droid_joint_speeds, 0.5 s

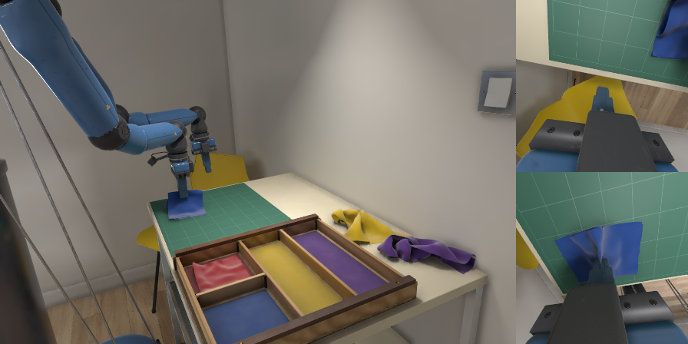R joints -49 23 61 0 -85 51, 399 155 851, 0 0 -100, -2 -100 0, 3. L joints 17 19 71 8 -88 -108, 544 326 870, 7 -12 -99, -100 0 -7, 0. Torso joints 797. Base. Camera 195 -1021 1286, 37 88 -31, 91 -41 -7

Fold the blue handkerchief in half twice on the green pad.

[0.01, -0.01, 0.20, 0.00, -0.19, -0.01, 1.00, 0.00, 0.00, 0.00, 0.00, 0.00, 0.00, 1.00, 0.000, 0.000, 0.000, 0.000]
